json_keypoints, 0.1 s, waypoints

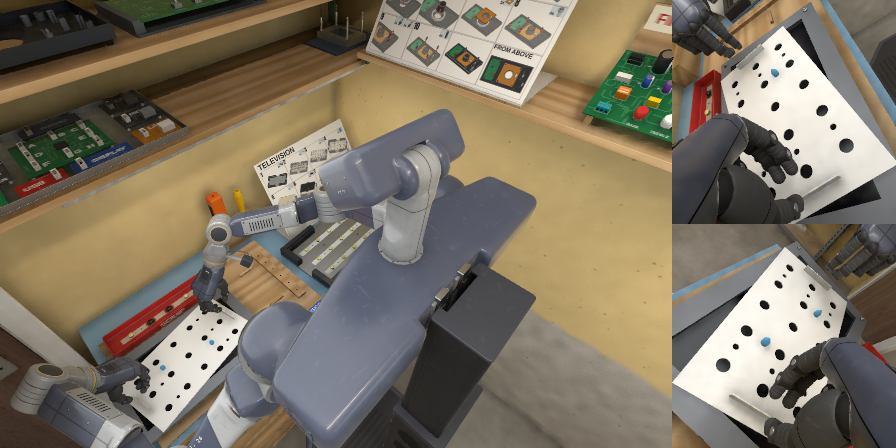R 484 161 919, 2 -12 -99, -21 97 -12, 16, tips 15 31 124, 24 63 126, 6 62 125, -10 40 66, -22 39 60. L 420 445 920, -3 12 -99, -21 97 12, 17, tips 15 -31 124, 23 -63 125, 6 -63 125, -10 -40 66, -21 -39 59. Base. Camera -152 334 1828, 49 -50 -72, -72 -70 -1
{"right": {"points": [480.7, 175.1, 1037.8, 487.5, 143.1, 921.0, 479.9, 178.5, 916.5], "thumb": [15.1, 31.2, 124.4], "index": [23.7, 63.0, 125.7], "middle": [5.8, 62.2, 125.3], "ring": [-10.0, 40.2, 66.1], "little": [-21.5, 39.0, 60.0]}, "left": {"points": [423.0, 430.7, 1038.9, 415.8, 462.5, 921.9, 423.7, 426.6, 917.5], "thumb": [15.0, -30.9, 124.5], "index": [23.3, -62.8, 124.9], "middle": [6.2, -63.0, 125.2], "ring": [-9.9, -40.1, 66.4], "little": [-21.5, -39.1, 59.4]}, "base": [0.0, 0.0, 0.000]}

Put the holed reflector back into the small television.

{"right": {"points": [478.1, 175.8, 1014.4, 484.4, 143.6, 897.6, 477.3, 179.0, 893.1], "thumb": [14.9, 31.4, 124.8], "index": [23.3, 62.4, 124.9], "middle": [5.8, 62.4, 125.4], "ring": [-10.0, 40.5, 66.3], "little": [-20.9, 38.8, 59.4]}, "left": {"points": [419.7, 432.2, 1017.0, 412.2, 463.3, 900.0, 419.8, 428.4, 895.7], "thumb": [15.3, -31.0, 124.2], "index": [23.8, -62.7, 125.0], "middle": [6.2, -63.1, 124.7], "ring": [-10.0, -40.6, 65.0], "little": [-21.0, -39.4, 58.8]}, "base": [-0.2, -0.3, 0.001]}
